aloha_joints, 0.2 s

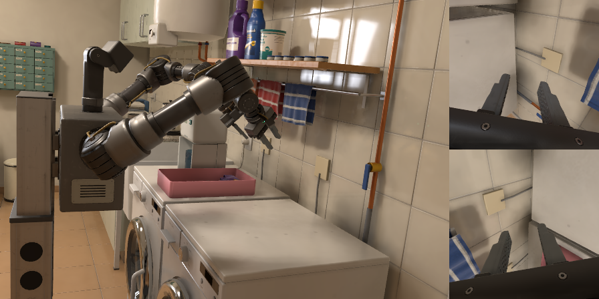R joints 129 20 -107 98 -59 -5 62, 651 -79 1142, 69 24 -69, -65 -23 -73, 39. L joints 130 23 -108 100 -60 -5 64, 651 117 1142, 70 -20 -69, 66 -19 73, 41. Torso joints 637. Base. Camera -55 -1429 1375, 36 92 -18, 93 -35 8
[2.275, 0.408, -1.885, 1.750, -1.045, -0.092, 1.118, 0.37, 2.255, 0.348, -1.859, 1.709, -1.024, -0.082, 1.089, 0.35, 0.637, 0.000, 0.000, 0.000]

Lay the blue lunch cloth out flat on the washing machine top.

[2.254, 0.436, -1.901, 1.779, -0.976, -0.217, 1.102, 0.37, 2.230, 0.373, -1.881, 1.732, -0.928, -0.194, 1.049, 0.35, 0.637, 0.000, 0.000, 0.000]
